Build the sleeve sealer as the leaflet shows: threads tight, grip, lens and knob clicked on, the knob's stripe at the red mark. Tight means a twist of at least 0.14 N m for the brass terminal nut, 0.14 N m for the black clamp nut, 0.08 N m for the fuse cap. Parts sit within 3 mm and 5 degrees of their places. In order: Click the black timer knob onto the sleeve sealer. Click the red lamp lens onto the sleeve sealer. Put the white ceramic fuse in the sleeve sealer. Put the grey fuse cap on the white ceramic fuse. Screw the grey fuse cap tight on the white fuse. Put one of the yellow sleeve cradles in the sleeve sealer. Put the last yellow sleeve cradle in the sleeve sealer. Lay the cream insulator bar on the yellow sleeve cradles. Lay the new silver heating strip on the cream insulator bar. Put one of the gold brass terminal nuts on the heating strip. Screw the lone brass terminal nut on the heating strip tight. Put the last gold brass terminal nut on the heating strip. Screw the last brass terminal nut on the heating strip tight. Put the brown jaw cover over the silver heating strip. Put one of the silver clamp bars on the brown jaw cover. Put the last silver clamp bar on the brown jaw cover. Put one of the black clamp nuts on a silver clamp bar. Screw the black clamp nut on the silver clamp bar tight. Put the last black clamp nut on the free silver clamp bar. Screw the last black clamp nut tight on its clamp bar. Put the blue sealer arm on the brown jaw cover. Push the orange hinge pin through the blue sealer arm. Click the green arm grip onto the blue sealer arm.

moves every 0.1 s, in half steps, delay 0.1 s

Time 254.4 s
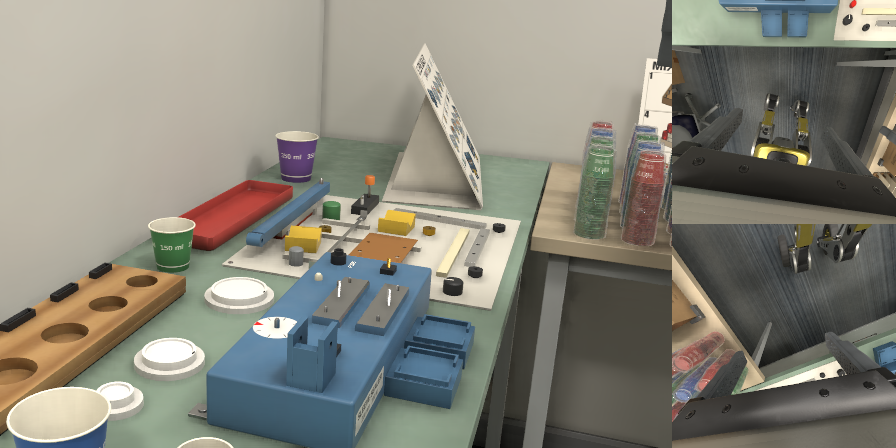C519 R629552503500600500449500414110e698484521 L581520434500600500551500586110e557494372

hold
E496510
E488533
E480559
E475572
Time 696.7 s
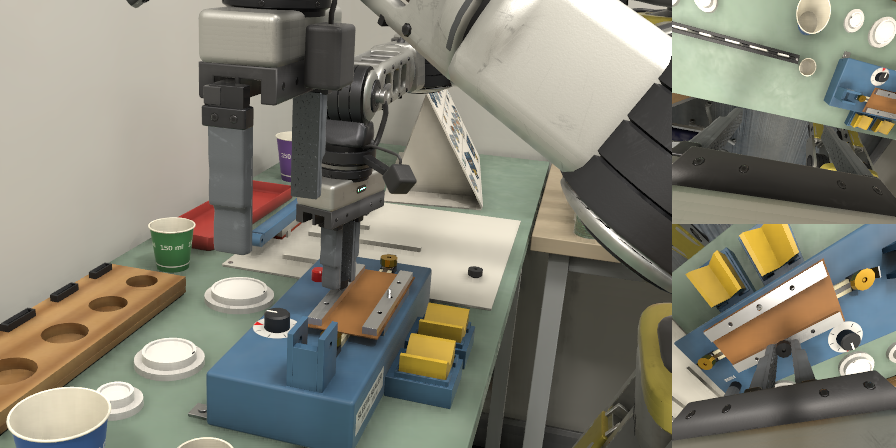C519 R505590459500600500437500423021e532533526 L493541369500600500531500595110e537518322

R499500498500610500500
R499500498500610500500
R499500498500610500500
R499500498500610500500
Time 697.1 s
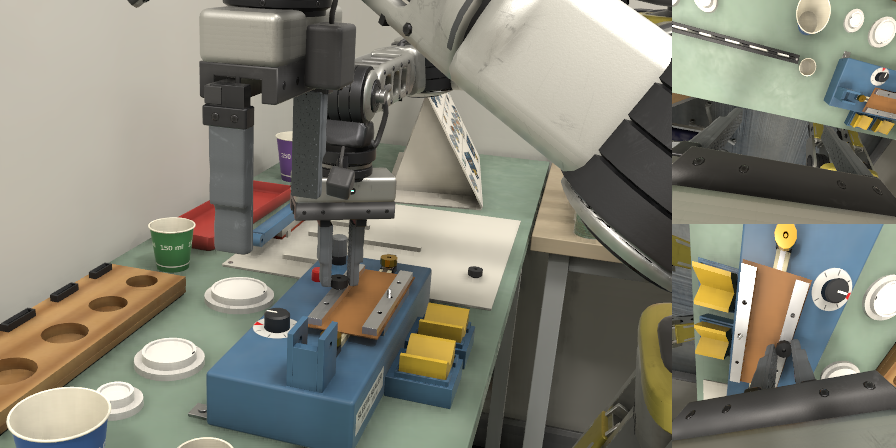C519 R505590459500600500400500492021e532534526 L493541369500600500531500595110e537518322

R499500498500610500500
R499500498500610500500e503516496
R497500499500610500500
R497500499500610500500
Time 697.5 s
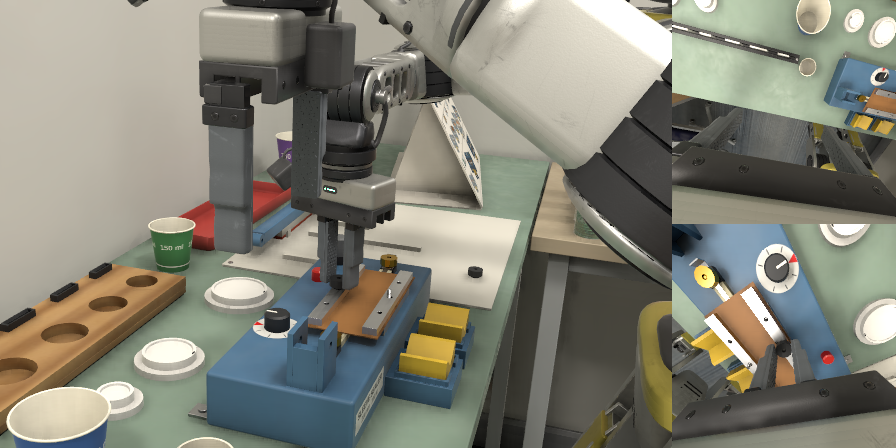C519 R505590459501600500425500567021e533537526 L493541369500600500531500595110e537518322

R497500499501610502500
R497500499501610502500
R498500501500610500500
R500500500500610500500
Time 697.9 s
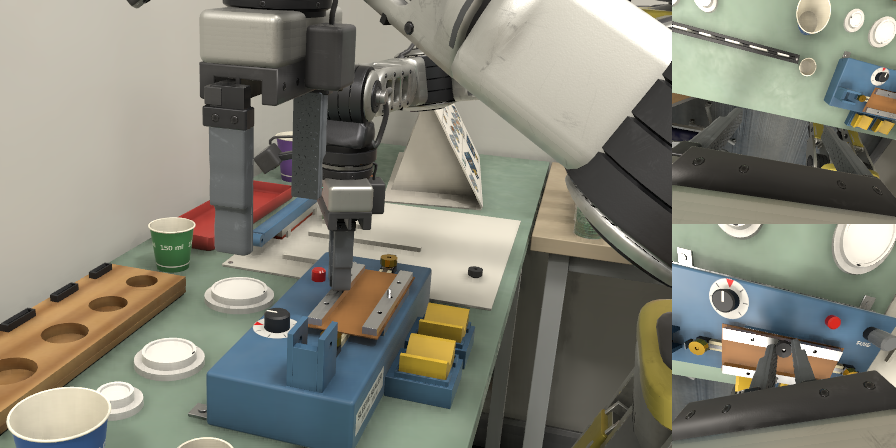C519 R505590459500600500496500600021e533539525 L493541369500600500531500595110e537518322

R500500500500610500500
R500500500500610500500
R500500500500610500500
R500500500500608500500
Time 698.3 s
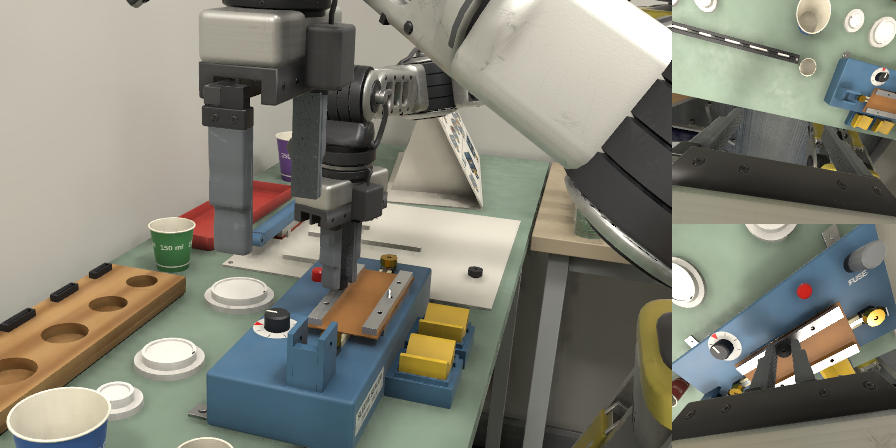C519 R505590459500600500570500572021e534542525 L493541369500600500531500595110e537518322

R500500500500602500500
R500500500500566500500
hold
hold
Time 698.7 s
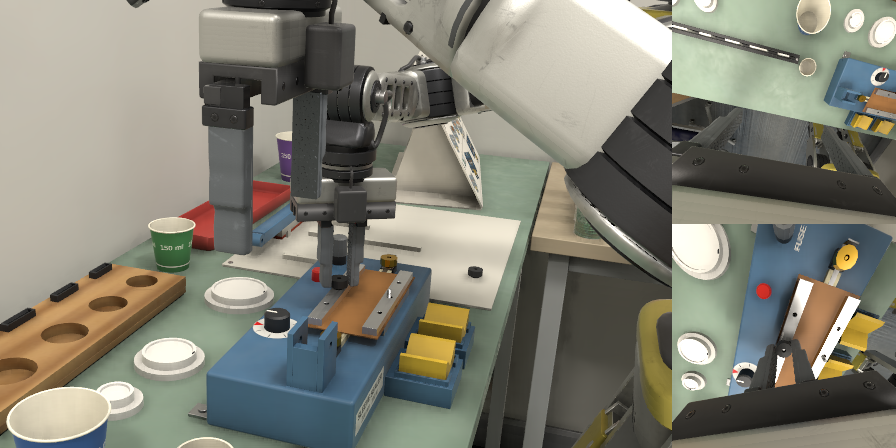C519 R505590459500600500598500521021e534545524 L493541369500600500531500595110e537518322

hold
R500500500500500500508
hold
hold
hold
